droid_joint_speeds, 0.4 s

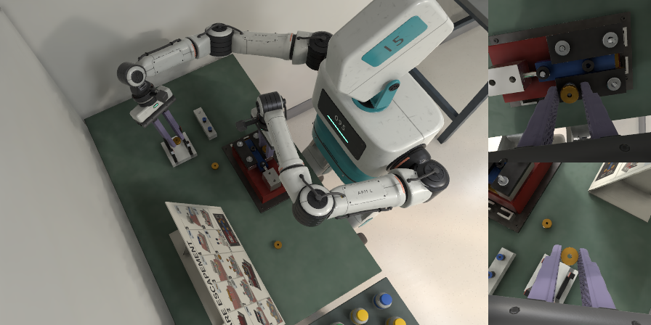R joints 89 41 -71 56 107 -106 -90, 545 -269 1002, -16 43 -89, 94 35 0, 25. L joints 98 -10 -88 94 -82 90 -76, 296 -126 948, 0 0 -100, -1 -100 0, 34. Torso joints 338. Base. Camera 632 372 2118, -19 -38 -91, -88 48 -1

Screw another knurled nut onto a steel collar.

[-0.01, 0.00, 0.00, 0.00, 0.00, 0.01, -0.01, 1.00, 0.09, 0.01, -0.09, 0.01, 0.09, -0.13, 1.90, 0.74, 0.006, 0.000, 0.000, 0.000]
